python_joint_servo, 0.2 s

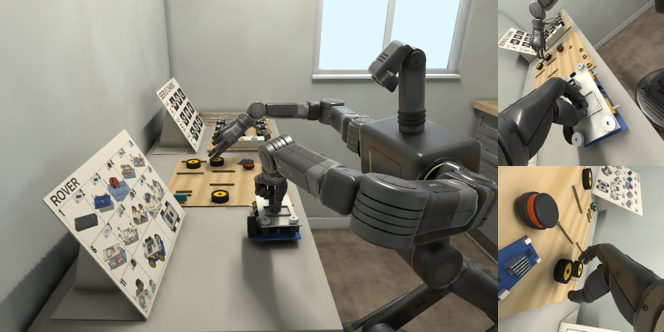R joints 100 99 -88 97 114 -40 -88, 493 -555 57, 61 -36 -71, 51 86 0, 69, tips 15 5 125, 24 88 125, 7 89 126, -10 40 66, -22 39 60. L joints 117 30 -96 108 120 -53 -26, 399 -24 79, 0 0 -100, 13 99 0, 0, tips 15 -42 123, 23 -53 124, 6 -54 124, -9 -41 64, -21 -40 58. Torso joints 177. Base. Camera 641 809 551, -18 -91 -38, -98 20 0
right.servo_j([1.738, 1.723, -1.537, 1.693, 1.982, -0.696, -1.531])
right.gripper.move(0.069)
right.move_thumb(0.015, 0.005, 0.125)
right.move_index(0.024, 0.088, 0.125)
right.move_middle(0.007, 0.089, 0.126)
right.move_ring(-0.010, 0.040, 0.066)
right.move_little(-0.022, 0.039, 0.060)
left.servo_j([2.039, 0.526, -1.681, 1.886, 2.094, -0.929, -0.455])
left.gripper.move(0.000)
left.move_thumb(0.015, -0.042, 0.123)
left.move_index(0.023, -0.053, 0.124)
left.move_middle(0.006, -0.054, 0.124)
left.move_ring(-0.009, -0.041, 0.064)
left.move_little(-0.021, -0.040, 0.058)
torso.move(0.177)
base.move(0.000, 0.000, 0.000)

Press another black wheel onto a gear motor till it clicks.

right.servo_j([1.736, 1.717, -1.534, 1.694, 1.974, -0.694, -1.520])
right.move_index(0.024, 0.089, 0.125)
left.servo_j([2.029, 0.526, -1.693, 1.891, 2.084, -0.924, -0.457])
left.gripper.move(0.003)
left.move_thumb(0.015, -0.039, 0.124)
left.move_index(0.024, -0.055, 0.125)
left.move_middle(0.006, -0.056, 0.125)
left.move_little(-0.021, -0.039, 0.058)
